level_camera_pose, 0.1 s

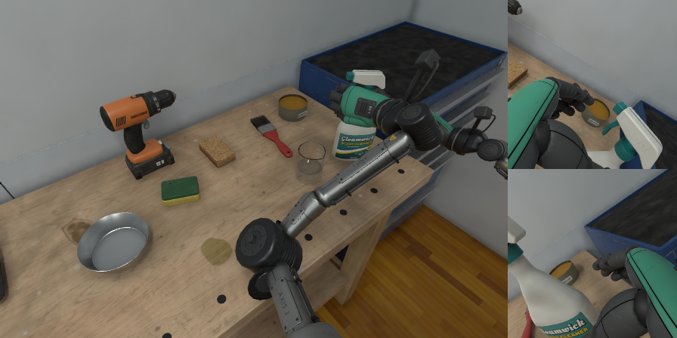R 360 490 661, -91 34 22, 19 -14 97, 96, tips 15 -12 123, 21 106 124, 4 106 125, -13 107 122, -28 104 102. L 239 363 614, 36 39 85, 92 1 -39, 87, tips 15 4 125, 21 -98 126, 4 -98 126, -12 -99 122, -28 -98 106. Camera 615, -1 70 72, 100 2 0
R590622415409534522519486597096t500500500i500500500m500500500r500500500l500500500 L560591403536539585592501461087t500500500i500500500m500500500r500500500l500500500

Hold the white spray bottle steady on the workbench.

R589623416 L560591403536539585592501461088t500502500i500499499m500499499l500498499
